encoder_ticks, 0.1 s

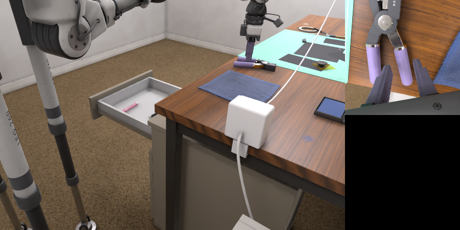R joints -53 104 109 56 -113 -83 18, 838 296 801, 0 0 -100, -29 -96 0, 34. Torso joints 496. Camera 418 -675 1158, 11 84 -53, 99 -12 2
1450,3237,3291,2681,762,1103,2249,34,496

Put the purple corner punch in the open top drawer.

1471,3228,3291,2654,769,1101,2275,34,496
